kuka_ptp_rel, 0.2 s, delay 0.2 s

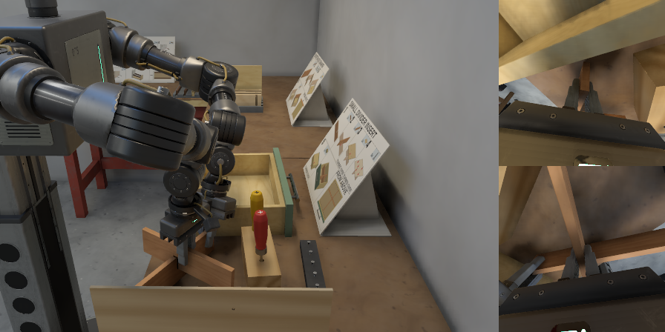R joints 90 37 -119 126 -64 -12 26, 378 -241 894, -6 4 -100, -51 -86 -1, 12. L joints 74 -8 -101 78 -63 -2 53, 407 -133 860, -17 -29 -94, 86 -51 0, 12. Torso joints 804. Base. Camera 530 -995 1469, -1 91 -42, 100 2 0

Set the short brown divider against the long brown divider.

R: PTP_REL {A1 -0.09, A2 -0.06, A3 -0.01, A4 0.21, A5 -0.02, A6 -0.18, A7 0.24}
R: GRIP(0.0)
L: PTP_REL {A1 0.01, A2 0.00, A3 0.00, A4 -0.06, A5 0.00, A6 0.05, A7 -0.04}
L: GRIP(0.0)
